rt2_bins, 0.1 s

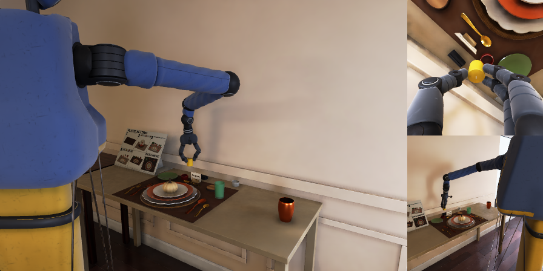R 795 -510 148, 15 -5 -99, -6 100 -6, 29, tips 0 -26 176, 15 25 178, -15 26 178. Base. Camera -981 -546 676, 98 -3 -21, -3 -100 0

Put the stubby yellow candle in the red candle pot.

0 130 135 120 128 128 128 230 128 128 128 128 128 128 128 128 128 128 128 128
